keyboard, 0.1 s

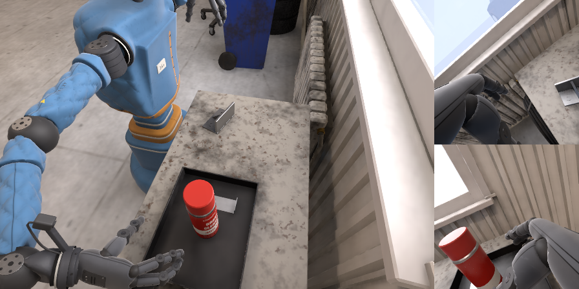R -143 468 126, 56 50 66, 77 -1 -64, 96, tips 17 -13 122, 29 104 124, 6 107 125, -18 107 121. L -57 330 803, 0 100 0, -97 0 26, 96, tips 17 13 122, 29 -106 123, 6 -107 125, -18 -107 121. Camera 1439, -4 79 62, 100 5 0

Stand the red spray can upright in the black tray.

R> a6 r5
